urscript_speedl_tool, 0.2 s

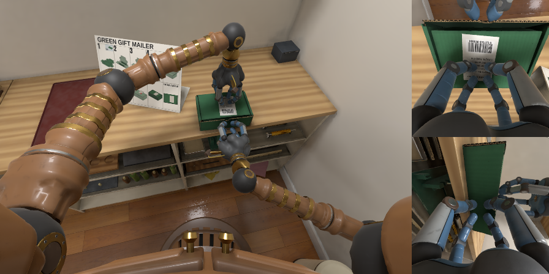R 103 661 472, -9 27 96, 68 -68 26, 30, tips 0 -25 179, 25 0 179, 0 24 178, -24 0 179. L 91 609 604, 0 100 -2, -60 -2 -80, 30, tips 0 27 180, 24 0 179, 0 -22 178, -22 1 178. Base. Head 1 57. Camera 703, 0 84 54, 100 0 0

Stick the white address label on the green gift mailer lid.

speedl(in_tool([0.001, -0.001, 0.001, 0.00, 0.00, 0.00]), a=5) # right
rq_move(216) # right
set_thumb([0.000, 0.000, 0.000]) # right
set_index([0.000, 0.000, 0.000]) # right
set_middle([0.000, 0.000, 0.000]) # right
set_ring([0.000, 0.000, 0.000]) # right
speedl(in_tool([0.039, -0.021, 0.003, 0.00, 0.00, 0.00]), a=5) # left
rq_move(214) # left
set_thumb([0.000, 0.000, 0.000]) # left
set_index([0.000, 0.000, 0.000]) # left
set_middle([0.000, 0.000, 0.000]) # left
set_ring([-0.005, -0.004, 0.005]) # left
set_base([0.000, 0.001, 0.00])
set_head([0.00, 0.00])
